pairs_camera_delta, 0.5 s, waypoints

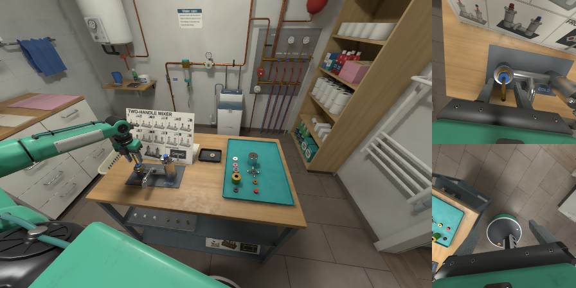R 522 182 304, 0 76 65, 57 53 -62, 110. L -414 82 738, 0 76 65, 100 5 -6, 46. Base. Camera 1479, 0 -76 -65

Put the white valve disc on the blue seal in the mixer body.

R: position x=+0 y=+0 z=+0 | L: position x=+4 y=-55 z=-46 rotation rx=-0.1 ry=+0.0 rz=+0.0 | base forward=+0 left=+0 turn_left=+0.0
